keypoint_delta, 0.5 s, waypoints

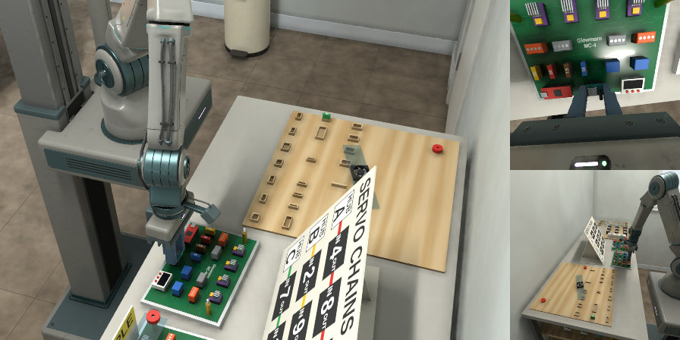R -152 943 804, 0 100 -1, -35 -1 -94, 25. Base. Camera 1835, 0 67 74, 100 0 0

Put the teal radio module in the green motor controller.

R499503498492500477510501524 B500500500
